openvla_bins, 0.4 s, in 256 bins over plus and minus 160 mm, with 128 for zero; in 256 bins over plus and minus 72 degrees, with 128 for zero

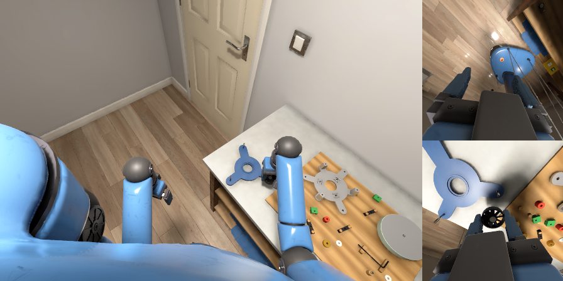R 237 147 803, 1 55 83, 100 7 -6, 48. L -201 204 737, 0 55 83, 95 26 -17, 94. Base. Camera 836, 0 -56 -83

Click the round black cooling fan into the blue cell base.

82 99 172 127 129 129 105 128 128 128 128 128 128 255 128 128 128
